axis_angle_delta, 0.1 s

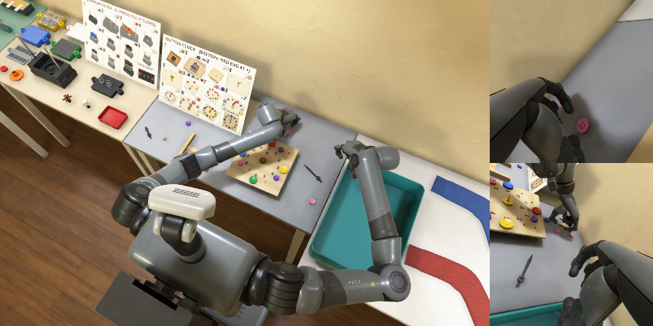R 611 -235 145, -1 -1 -100, 60 80 -1, 18, tips 17 22 108, 26 70 109, 6 44 75, -13 41 67. L 713 39 26, 0 0 -100, -96 29 0, 18, tips 17 -22 108, 26 -70 109, 6 -44 74, -13 -40 66. Base. Camera -41 -221 1283, 38 24 -89, 48 -88 -4

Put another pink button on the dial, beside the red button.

right gripper: 1.8; thumb: 0.0 -0.1 0.0; index: 0.0 0.0 0.0; middle: 0.0 0.0 -0.1; ring: 0.0 0.0 0.0
left position: 0.0 -0.1 -0.4; rotation: -0.30 -0.95 -0.02 0.2; thumb: 0.0 0.0 0.0; index: 0.0 0.0 0.1; middle: 0.0 0.0 -0.1; ring: 0.0 0.0 0.0
base: 0.0 0.0 0.0
